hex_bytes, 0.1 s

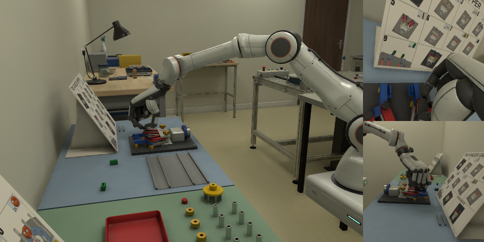R -163 388 1241, -1 100 -3, -92 0 38, 0, tips 25 52 154, 26 80 157, 9 64 89, -14 60 80, -31 60 72. Base. Camera 1264, -1 28 96, 100 2 0

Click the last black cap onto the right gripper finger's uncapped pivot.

800800800800800800FF8800800800800800800800800800800800800800800800800800800
